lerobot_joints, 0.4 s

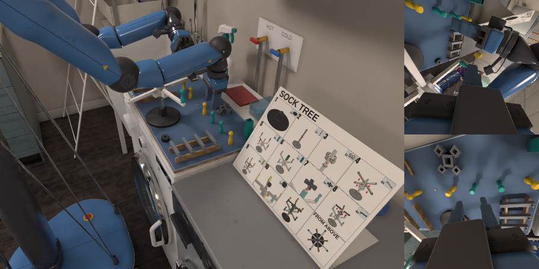R joints -4 34 64 11 -97 6, 634 -133 968, 0 19 -98, 0 -98 -19, 36. L joints -8 29 76 59 -96 24, 580 -48 1085, -9 -85 -52, 12 -53 84, 0. Torso joints 793. Base. Camera 174 -983 1570, 35 71 -62, 90 -44 0
{"right_j1.pos": -4.1, "right_j2.pos": 34.5, "right_j3.pos": 63.9, "right_j4.pos": 11.0, "right_j5.pos": -97.4, "right_j6.pos": 5.9, "right_grip.pos": 38, "left_j1.pos": -8.2, "left_j2.pos": 28.9, "left_j3.pos": 75.9, "left_j4.pos": 59.0, "left_j5.pos": -95.8, "left_j6.pos": 23.7, "left_grip.pos": 0, "t1.pos": 792.7, "forward.pos": 0.0, "left.pos": 0.0, "turn_left.pos": 0.0}

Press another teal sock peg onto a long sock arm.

{"right_j1.pos": -9.1, "right_j2.pos": 37.6, "right_j3.pos": 54.2, "right_j4.pos": 0.1, "right_j5.pos": -91.6, "right_j6.pos": 9.4, "right_grip.pos": 38, "left_j1.pos": -1.6, "left_j2.pos": 24.1, "left_j3.pos": 73.9, "left_j4.pos": 71.1, "left_j5.pos": -89.1, "left_j6.pos": 42.7, "left_grip.pos": 0, "t1.pos": 792.7, "forward.pos": 0.0, "left.pos": 0.1, "turn_left.pos": 0.0}
